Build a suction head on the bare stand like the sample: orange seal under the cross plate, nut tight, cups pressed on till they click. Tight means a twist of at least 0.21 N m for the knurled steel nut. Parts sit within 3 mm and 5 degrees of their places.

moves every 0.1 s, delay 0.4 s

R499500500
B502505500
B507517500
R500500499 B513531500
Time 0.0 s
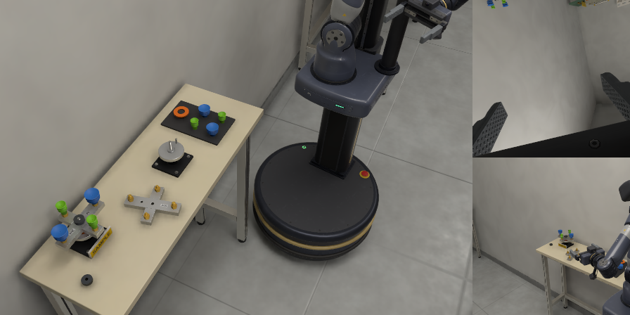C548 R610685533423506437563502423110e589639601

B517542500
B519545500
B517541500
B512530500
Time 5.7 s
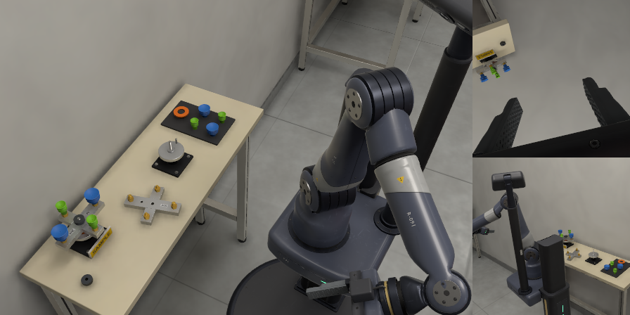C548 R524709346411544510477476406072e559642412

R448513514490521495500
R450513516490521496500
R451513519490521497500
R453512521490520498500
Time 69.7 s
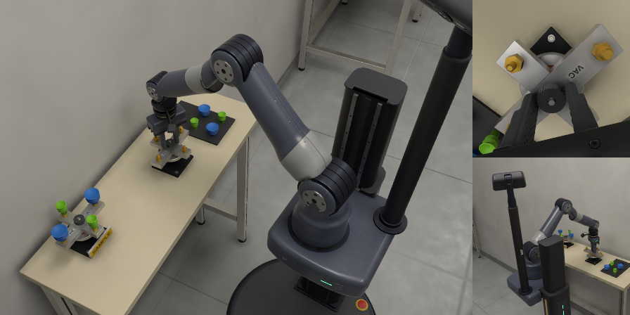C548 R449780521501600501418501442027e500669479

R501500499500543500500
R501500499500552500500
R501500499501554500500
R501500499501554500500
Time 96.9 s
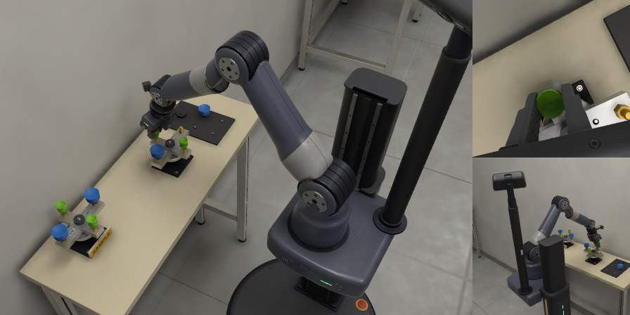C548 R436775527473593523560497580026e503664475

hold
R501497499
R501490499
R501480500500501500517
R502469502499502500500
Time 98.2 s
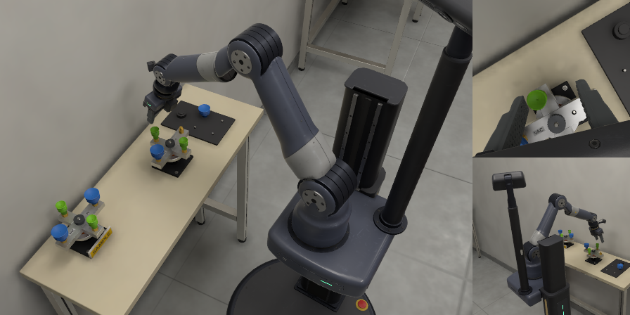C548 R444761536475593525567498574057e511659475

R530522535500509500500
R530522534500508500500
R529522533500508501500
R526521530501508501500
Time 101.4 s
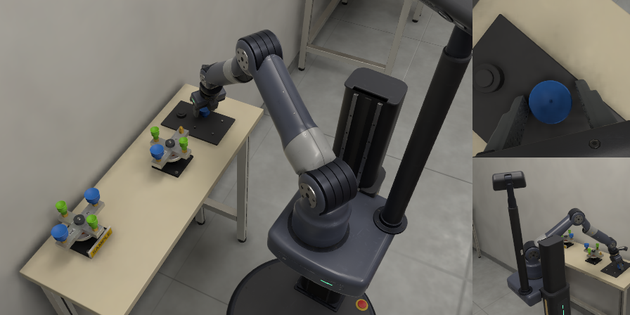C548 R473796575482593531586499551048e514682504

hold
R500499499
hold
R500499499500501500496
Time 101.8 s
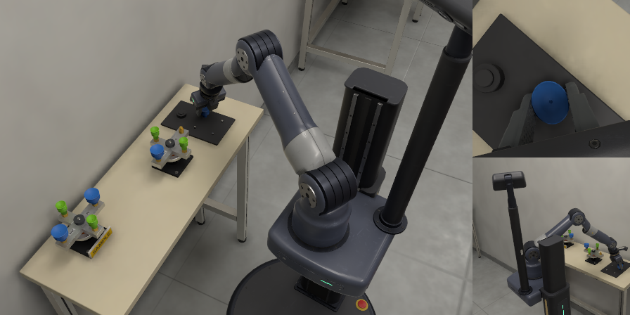C548 R473796575482593531586499551034e514682504

hold
hold
hold
hold
R501493499
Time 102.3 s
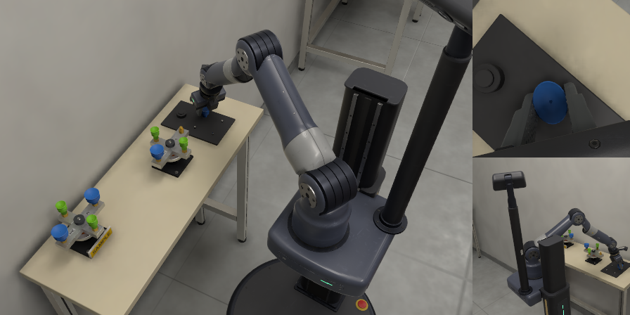C548 R473796575483593531587499550032e514682504

R500485498500499500500
R498474493500497500500
R494467486500496500500
R489466475500495500500
R485470466500493500500
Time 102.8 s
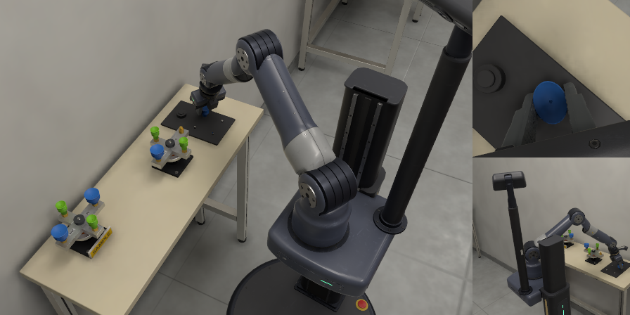C548 R473793575482593531586499550031e515680503

R483475460500492500500
R482478458500493500500
R481480457500493500500
R481481458499493500500
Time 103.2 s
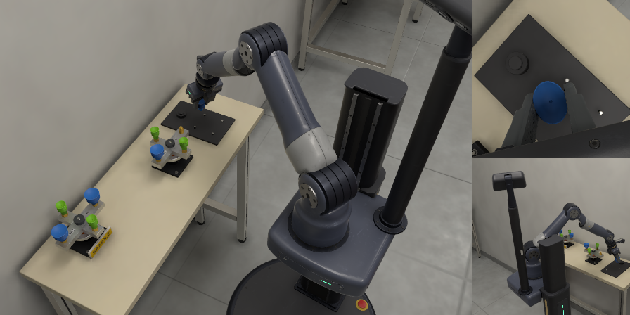C548 R468779565480593530582499557031e516670494

R484485462499493500500
R486489466500494500500
R490497477500496500500
R494502487
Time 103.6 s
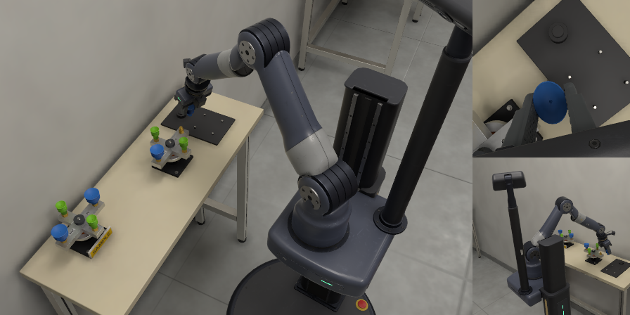C548 R460770547477593528575499566031e515661482

R499504495
R500501498
R500500500500499500500
hold
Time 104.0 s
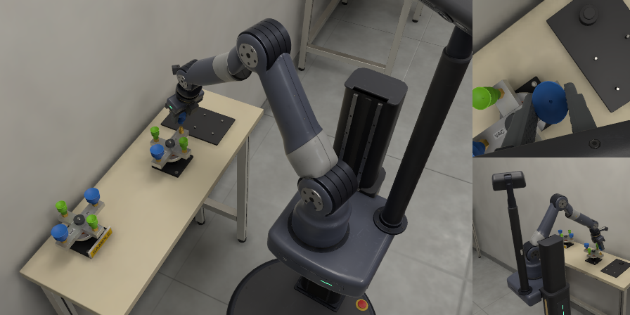C548 R455769537475593526571499570034e515658477

R501499499
R501499499
R502503498
R502506498
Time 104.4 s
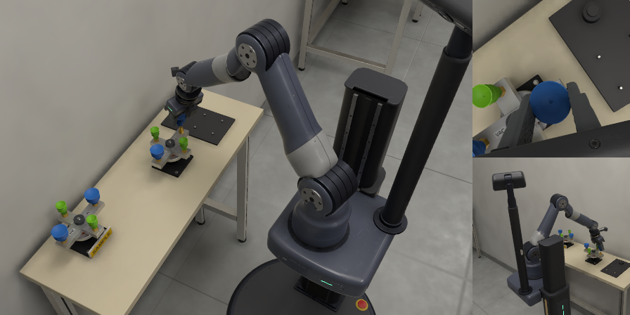C548 R455769537475593526570499571038e514658477

R502507498
R501506499
R501508499
R501510499
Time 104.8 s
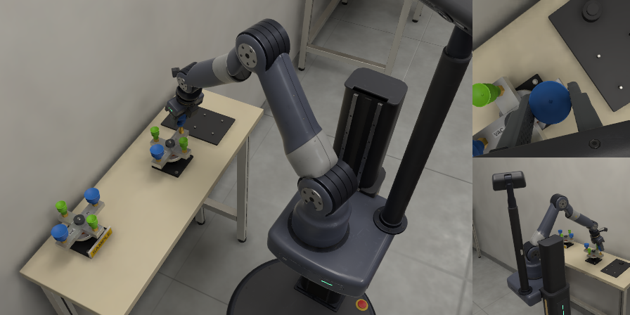C548 R456770536475593526570499571039e514658477

R500511499
R500510500
R501511499
hold
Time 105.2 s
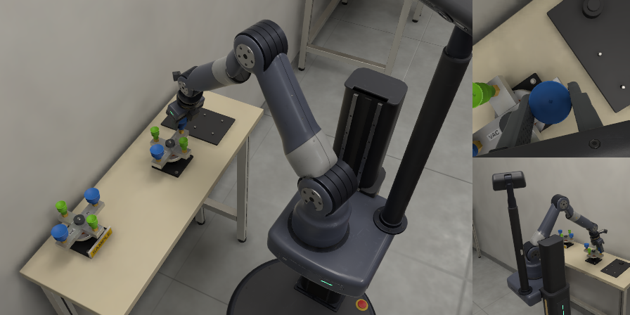C548 R456774536475593526570499571040e513660478

R501504499
R501498499
R501496499
hold
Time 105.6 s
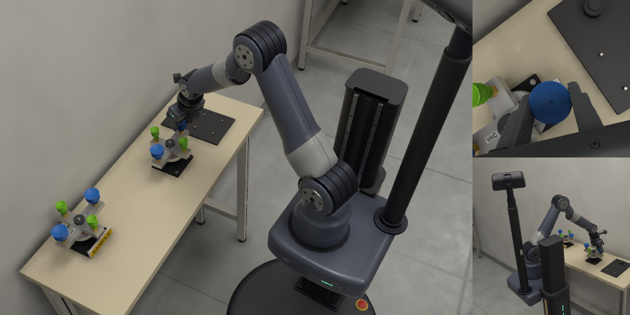C548 R456774536474593527570499571040e513660478

hold
R501496500500500500514
hold
hold
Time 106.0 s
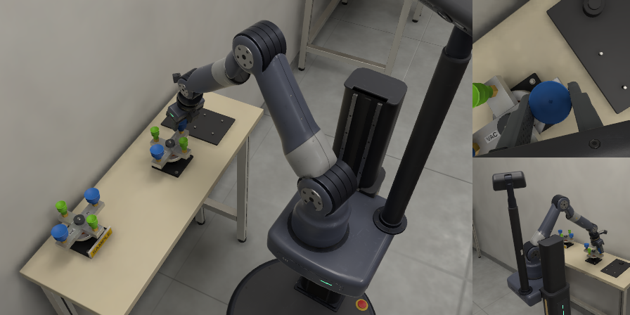C548 R456774536475593526570499571040e513660478

hold
R500497498
R500491498
R500480498
R501470497
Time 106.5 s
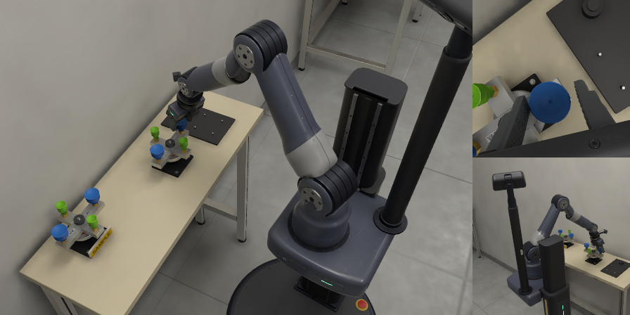C548 R456773536475593526571499571054e513660478

R504468489500499500540
R509475477499498499540
R514484465498496498540
R517490457498495498540
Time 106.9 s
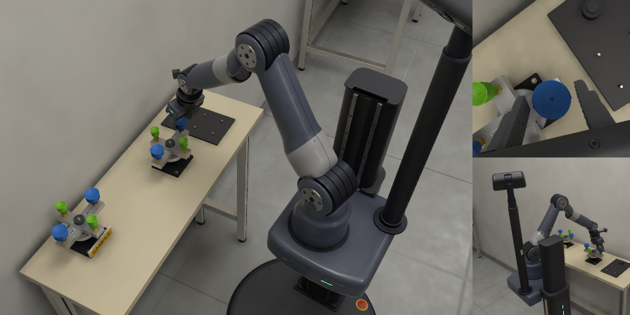C548 R456767536475593526571499571054e516656475

R518492454498495498535
R517493456498495498500
R514495464498496498500
R510497475499497498500
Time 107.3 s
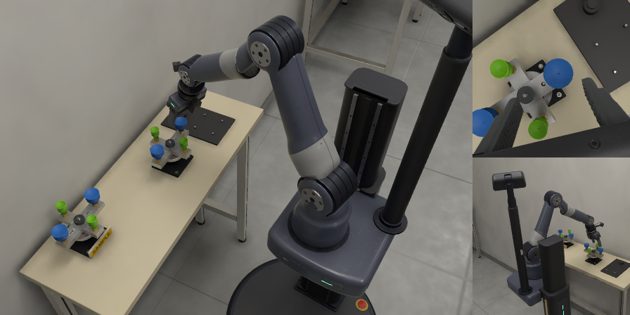C548 R460758525476594523567499574080e524648465

R505498486499498499500
hold
R500500499
hold
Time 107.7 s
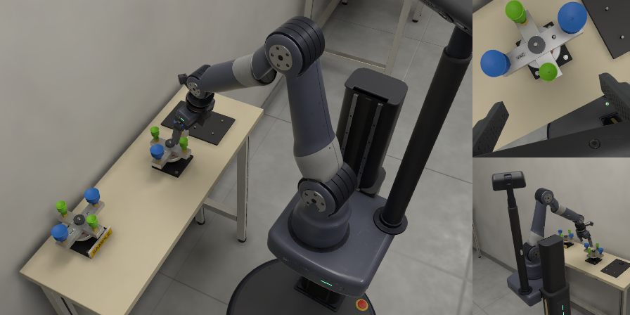C548 R467755508477595520562499578110e531644456

hold
hold
hold
R500500500
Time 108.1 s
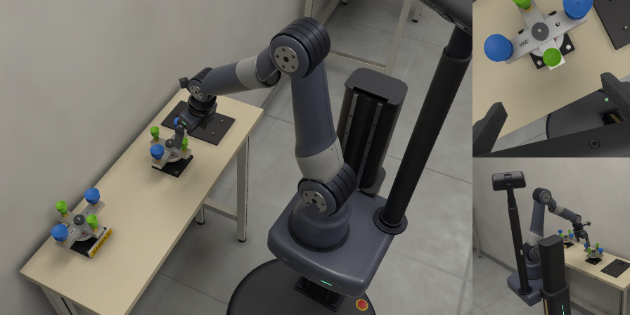C548 R468755506477595519562499579110e531644455

hold
R501500500
R501500500
R500500500
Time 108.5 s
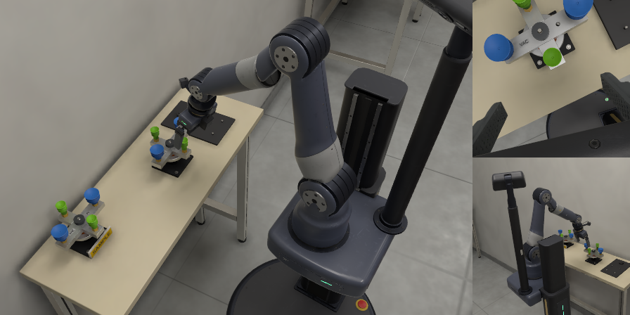C548 R468755506477596519562499579110e531644455

hold
hold
hold
hold
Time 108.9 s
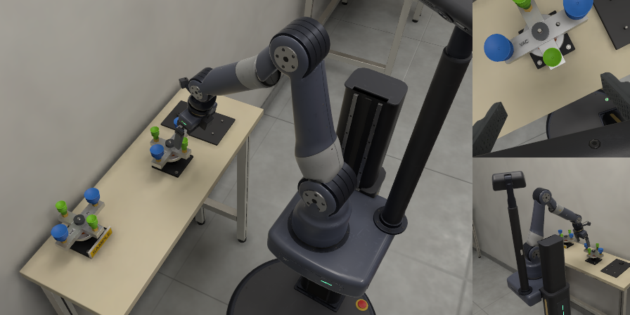C548 R468755506477596519562499579110e531644455

done
